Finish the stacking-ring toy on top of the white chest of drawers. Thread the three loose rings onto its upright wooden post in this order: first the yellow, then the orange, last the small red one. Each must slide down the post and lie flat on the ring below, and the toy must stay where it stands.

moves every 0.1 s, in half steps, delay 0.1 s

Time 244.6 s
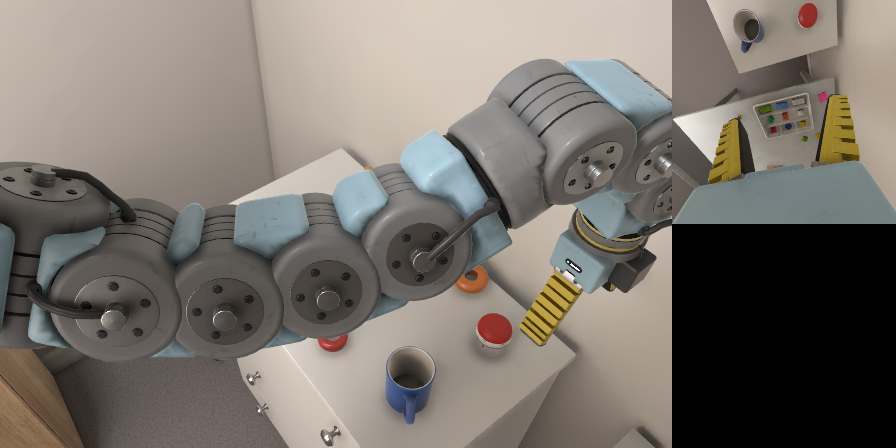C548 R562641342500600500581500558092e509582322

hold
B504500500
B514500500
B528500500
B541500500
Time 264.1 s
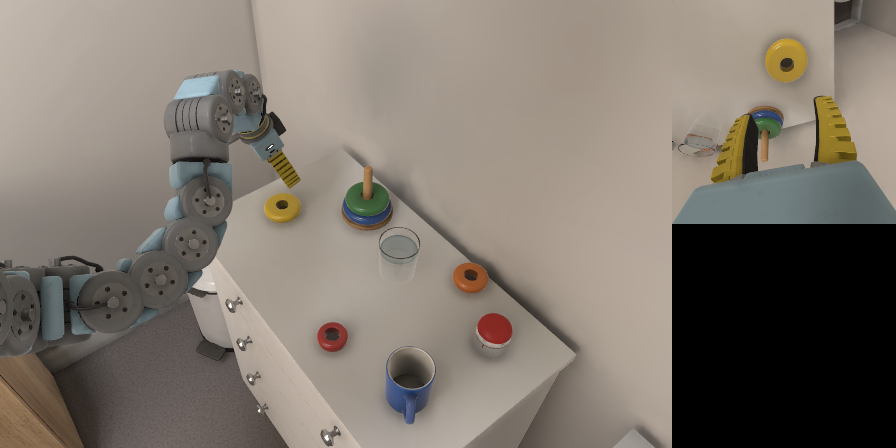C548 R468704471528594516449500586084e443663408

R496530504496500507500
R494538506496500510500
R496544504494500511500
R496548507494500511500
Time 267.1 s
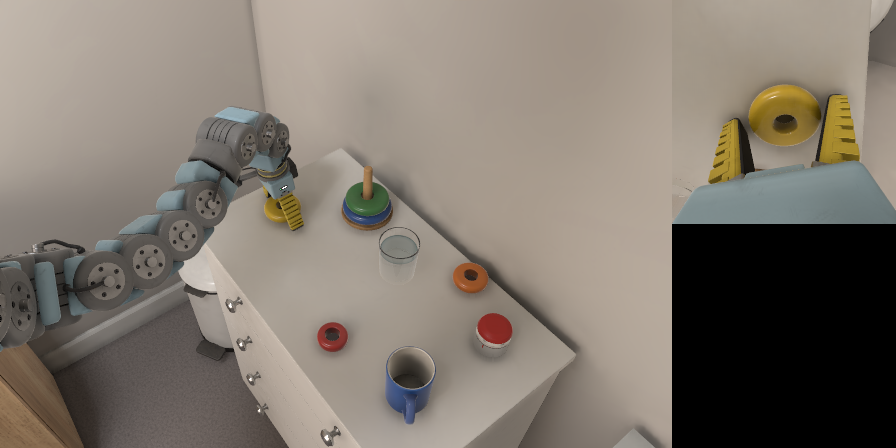C548 R466738474509599505449500586092e437675419

hold
hold
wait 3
R503498500500500500484
hold
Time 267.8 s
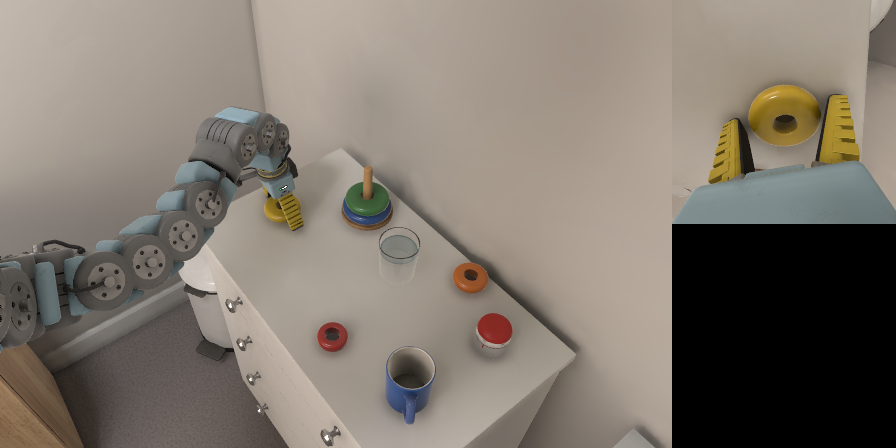C548 R466738474509599505449500586092e437675419

R501498501
R501502499
hold
hold
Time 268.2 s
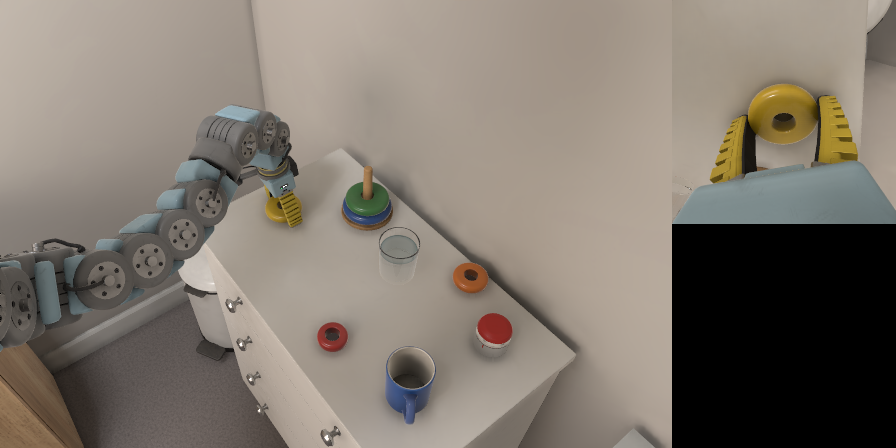C548 R466737474509599505449500586078e437674419

R501504499500500500496
hold
hold
R499504499
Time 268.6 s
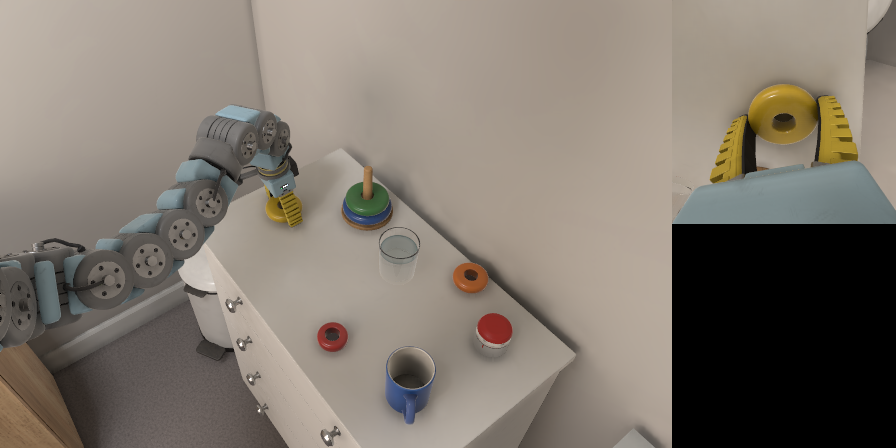C548 R467737474509599505449500586077e437674419

hold
hold
R500500497
R500494497
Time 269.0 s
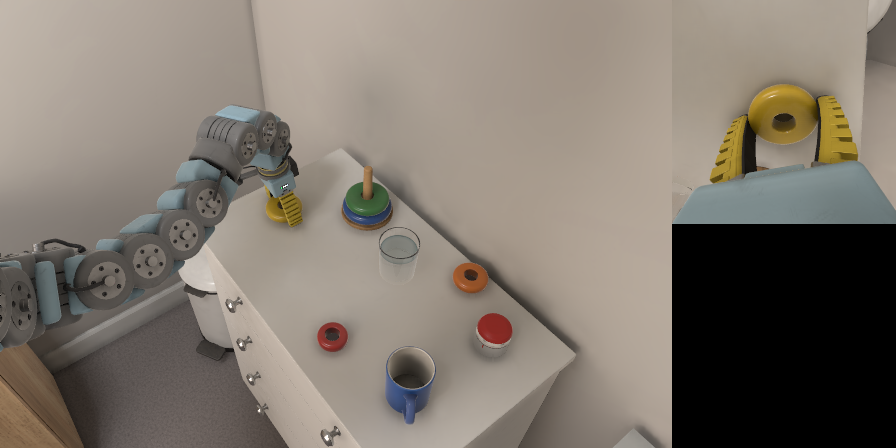C548 R467737474509599505449500586076e437674419

R500486500
R500482500
R500482500499500501500
R500484500
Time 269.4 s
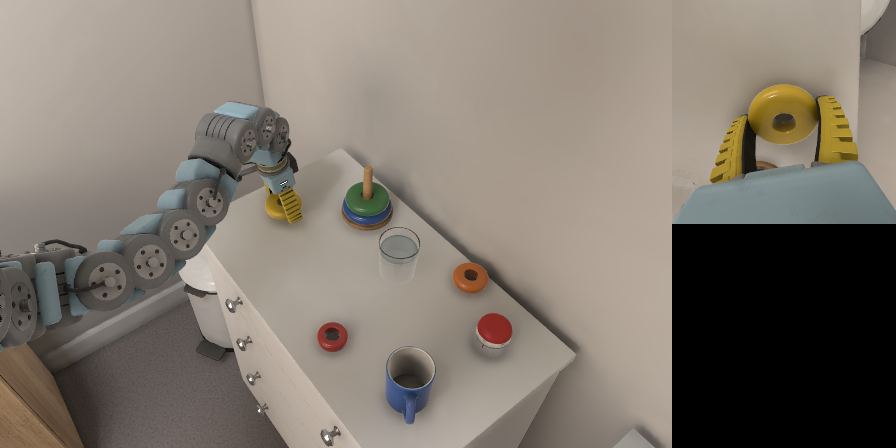C548 R467733474509599506449500586076e438673418

R499486501
R499492499
hold
hold
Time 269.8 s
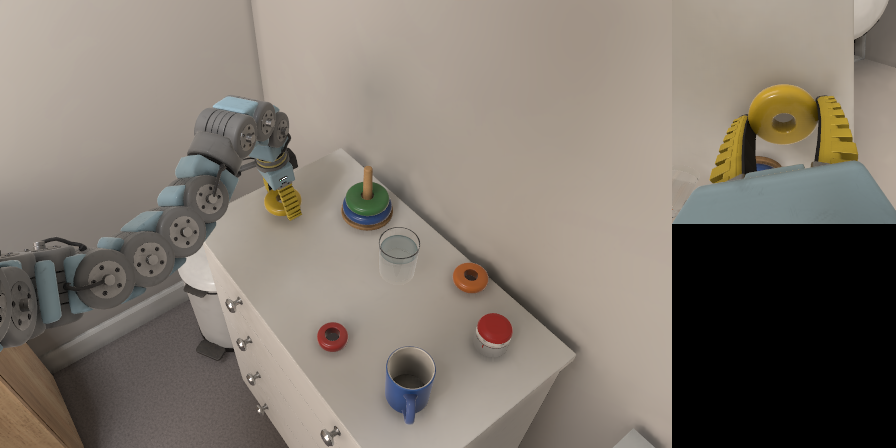C548 R467731474509599505449500586076e438671419

hold
R501492501
R501484501e494482503
R503474500e491472503
R504466499e496472504
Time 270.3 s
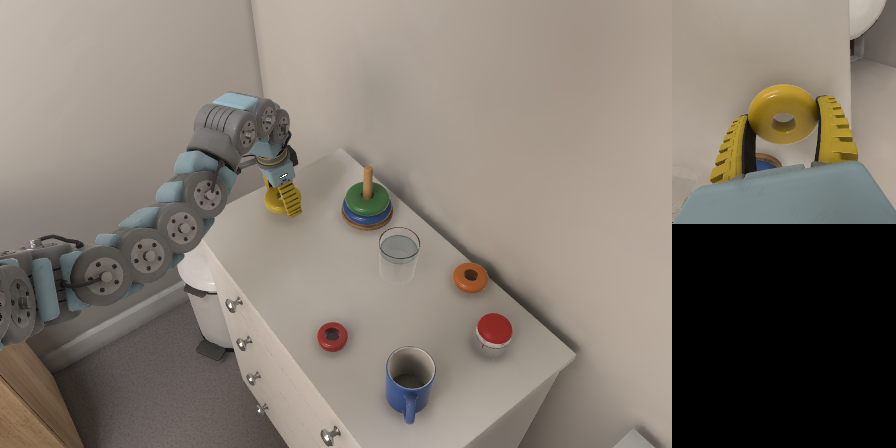C548 R467729474508599505449500586076e438670419

R510458499
R514450500
R517450500
R521452496
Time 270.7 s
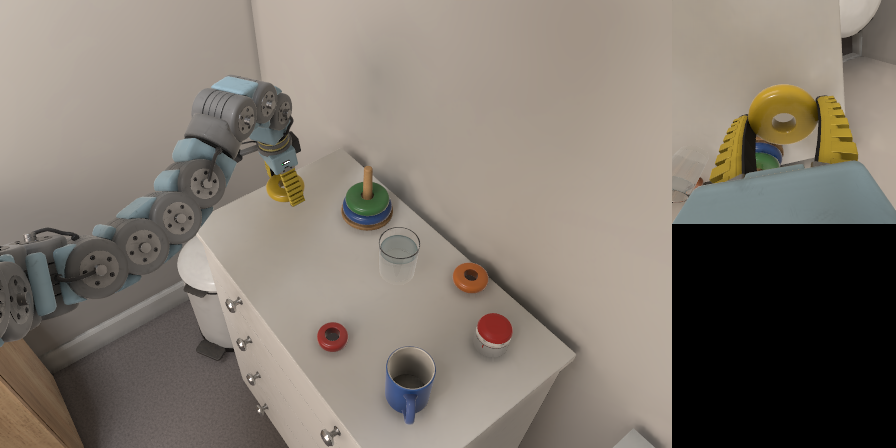C548 R469719474509599506449500586076e438663420

R526452492
R530454494
R528456495
R527456496
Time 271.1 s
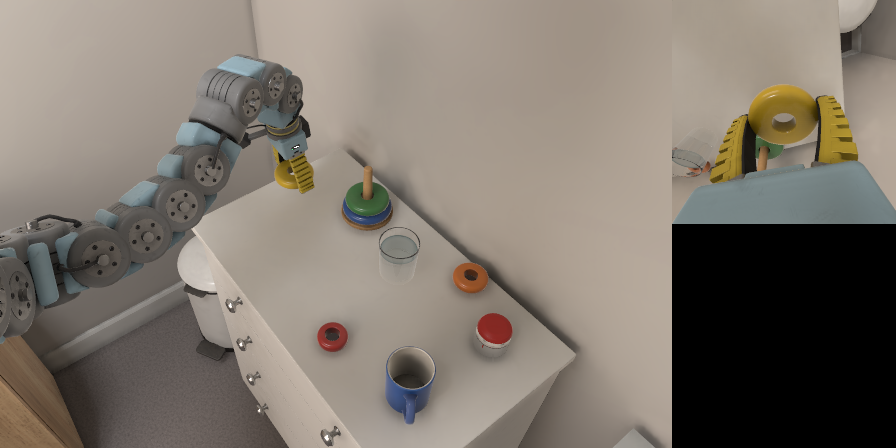C548 R475708473509599505449500586076e441656421

R531458492
R536462491e510466507
R544468491e512466510
R547474494e512466513
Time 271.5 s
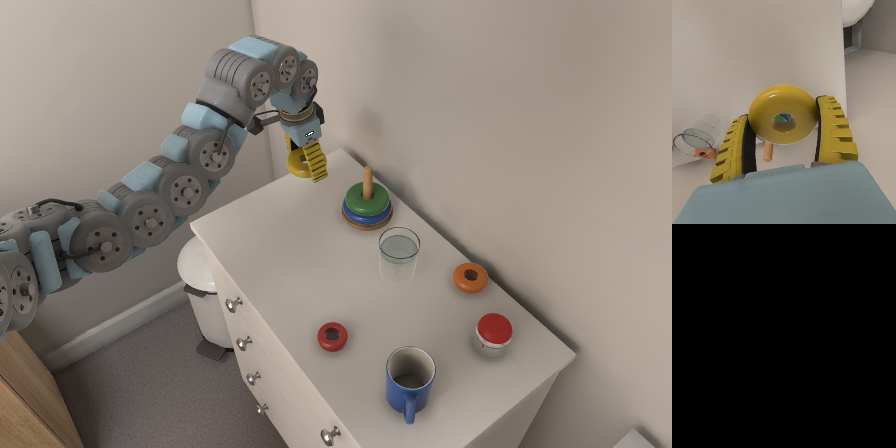C548 R482699471508600505449500586076e444649423

R548484493e510466513
R543490492501500499500e507466510
R538494494e507468513
R530494496e508478506
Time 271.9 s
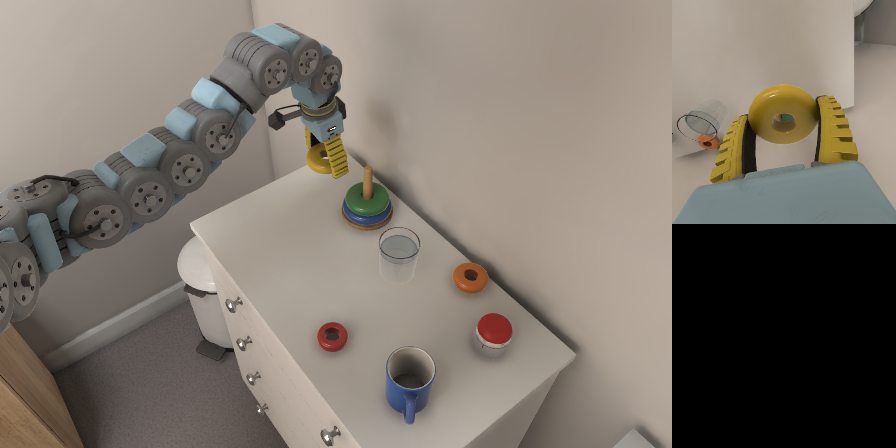C548 R493696470508600505449500586076e447641427

R523496498e513492505
R517498498e510494502
hold
hold
